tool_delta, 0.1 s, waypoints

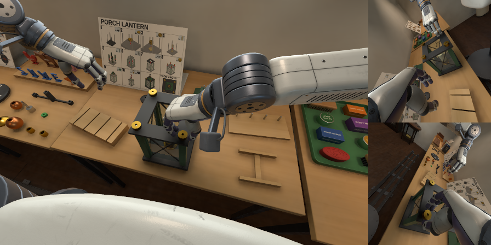R -5 364 219, 0 100 0, -90 0 43, 31, tips 15 24 124, 23 69 125, 7 70 126, -10 40 66, -22 39 59. L -293 345 386, 0 100 0, -100 0 -1, 44, tips 15 -17 124, 24 -77 125, 6 -76 125, -10 -40 66, -21 -39 59. Base. Head 14 55. Camera 1349, 0 82 57, 100 0 0

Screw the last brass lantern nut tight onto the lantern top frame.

R500500500500500460499t499500500i500500500m500500500r500500499l501500501 L500500502500500501499t500500500i500500500m500500500r500500500l500500500 B500500501 E503499
